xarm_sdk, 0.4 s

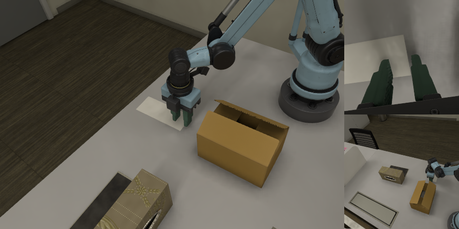R 375 9 775, 3 -3 -100, -75 66 -4, 29. Camera 402 551 1415, 0 -66 -75, -99 11 -10
arm.set_servo_cartesian([374.8, 8.8, 775.3, -177.5, 0.2, -131.6])
arm.set_gripper_position(262)

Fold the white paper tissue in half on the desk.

arm.set_servo_cartesian([371.2, 3.3, 767.7, -178.0, 0.1, -131.5])
